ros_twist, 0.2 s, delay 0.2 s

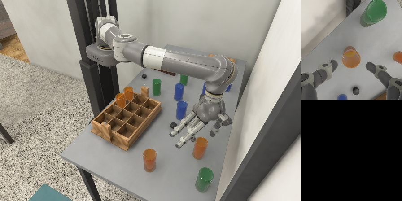R 812 -169 134, 6 -11 -99, -51 -86 7, 65, tips 0 -45 175, 30 125 157, 0 43 178, -30 122 159. Base. Camera 968 -676 741, -49 57 -66, 76 65 0

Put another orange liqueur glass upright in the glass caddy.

twist: {linear: {x: 0.003, y: -0.002, z: -0.004}, angular: {x: 0.00, y: 0.00, z: 0.00}}
gripper: {position: 0.066}
thumb: {thumb_x: 0.000, thumb_y: 0.000, thumb_z: 0.000}
index: {index_x: 0.000, index_y: 0.000, index_z: 0.000}
middle: {middle_x: 0.000, middle_y: 0.000, middle_z: 0.000}
ring: {ring_x: 0.000, ring_y: 0.000, ring_z: 0.000}
cmd_vel: {linear: {x: 0.000, y: 0.000}, angular: {z: 0.00}}
